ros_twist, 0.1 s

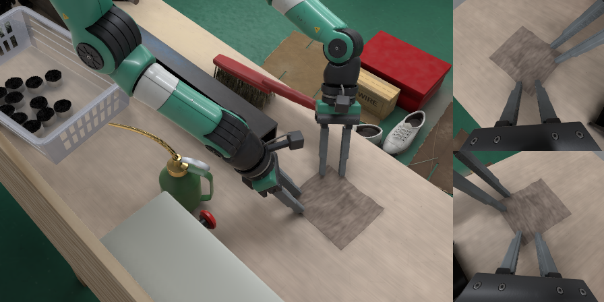R 416 4 16, 36 42 -83, 76 -65 0, 28. L 418 109 16, 38 -40 -83, -72 -69 0, 27. Base. Camera 718 -462 852, -45 42 -79, 69 72 -1

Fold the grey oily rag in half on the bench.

right_twist: {linear: {x: 0.002, y: 0.009, z: 0.000}, angular: {x: 0.00, y: 0.00, z: 0.00}}
right_gripper: {position: 0.018}
left_twist: {linear: {x: -0.001, y: -0.005, z: -0.002}, angular: {x: 0.00, y: 0.00, z: 0.00}}
left_gripper: {position: 0.017}
cmd_vel: {linear: {x: 0.000, y: 0.000}, angular: {z: 0.00}}
